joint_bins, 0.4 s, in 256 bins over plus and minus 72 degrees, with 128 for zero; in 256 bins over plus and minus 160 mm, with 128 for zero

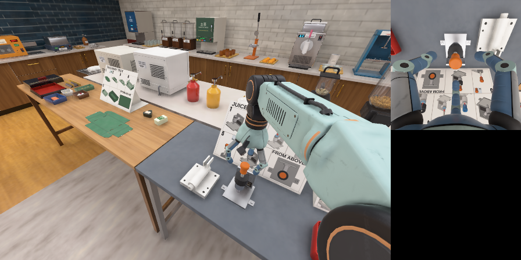R joints -45 33 55 -7 85 -24, 431 409 217, 0 0 -100, 36 93 0, 82, tips 0 -49 147, 42 24 147, -43 25 147. Torso joints 208. Base. Camera 40 271 621, 58 56 -59, 69 -72 0

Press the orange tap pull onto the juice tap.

117 104 160 127 122 140 255 128 116 129 140 135 128 116 134 128 128 128 128 128
